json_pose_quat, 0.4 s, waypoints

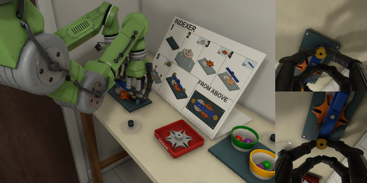R 487 18 57, 3 -7 -100, 93 38 0, 19, tips 18 -16 146, 18 19 146, -18 6 142, -18 -5 142. L 489 172 59, 6 -12 -99, 92 40 0, 18, tips 19 16 146, 18 -18 146, -18 -5 143, -18 5 143. Base. Camera 63 -575 569, 47 68 -56, 82 -58 -1
{"right": {"position": [0.487, 0.018, 0.057], "rotation": [0.034, 0.558, 0.829, -0.022], "gripper": 0.019, "thumb": [0.018, -0.016, 0.146], "index": [0.018, 0.019, 0.146], "middle": [-0.018, 0.006, 0.142], "ring": [-0.018, -0.005, 0.142]}, "left": {"position": [0.489, 0.172, 0.059], "rotation": [0.057, 0.546, 0.835, -0.037], "gripper": 0.018, "thumb": [0.019, 0.016, 0.146], "index": [0.018, -0.018, 0.146], "middle": [-0.018, -0.005, 0.143], "ring": [-0.018, 0.005, 0.143]}, "base": [0.000, 0.000, 0.000]}

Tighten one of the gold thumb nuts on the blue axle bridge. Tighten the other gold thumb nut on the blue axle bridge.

{"right": {"position": [0.487, 0.018, 0.058], "rotation": [0.033, 0.558, 0.829, -0.021], "gripper": 0.004, "thumb": [0.018, 0.004, 0.136], "index": [0.016, -0.012, 0.131], "middle": [-0.018, -0.011, 0.132], "ring": [-0.018, 0.012, 0.133]}, "left": {"position": [0.485, 0.167, 0.059], "rotation": [0.051, 0.656, 0.752, -0.049], "gripper": 0.003, "thumb": [0.018, -0.006, 0.136], "index": [0.020, 0.012, 0.132], "middle": [-0.018, 0.015, 0.132], "ring": [-0.018, -0.014, 0.132]}}
